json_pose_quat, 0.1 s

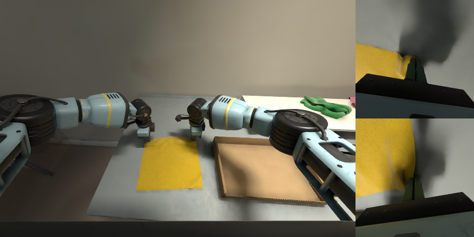R 561 -86 14, -2 0 -100, 100 1 -2, 3. L 557 157 13, -2 1 -100, 100 1 -2, 3. Base. Head 0 46. Camera 164 0 572, 70 0 -72, 0 -100 0
{"right": {"position": [0.561, -0.086, 0.014], "rotation": [0.007, -0.705, -0.709, 0.010], "gripper": 0.003}, "left": {"position": [0.557, 0.157, 0.013], "rotation": [0.009, -0.703, -0.711, 0.004], "gripper": 0.003}, "base": [0.000, 0.000, 0.000], "head": [-0.001, 0.798]}

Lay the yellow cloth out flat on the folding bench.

{"right": {"position": [0.559, -0.086, 0.014], "gripper": 0.000}, "left": {"position": [0.554, 0.157, 0.011], "rotation": [0.012, -0.703, -0.711, 0.008], "gripper": 0.000}}
